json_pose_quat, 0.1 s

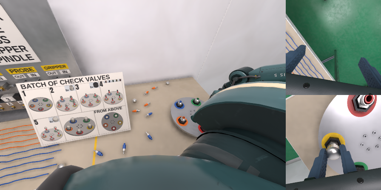R 167 -547 89, -1 0 -100, 53 85 0, 27. L 237 424 265, 0 0 -100, -42 91 0, 110. Base. Head -34 45. Camera 97 -46 535, 59 -40 -70, -56 -83 0
{"right": {"position": [0.167, -0.547, 0.089], "rotation": [0.002, -0.276, -0.961, 0.001], "gripper": 0.027}, "left": {"position": [0.237, 0.424, 0.265], "rotation": [0.000, 0.216, -0.976, 0.001], "gripper": 0.110}, "base": [0.000, 0.000, 0.000], "head": [-0.599, 0.780]}

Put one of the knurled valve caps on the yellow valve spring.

{"right": {"position": [0.167, -0.547, 0.087], "gripper": 0.022}}
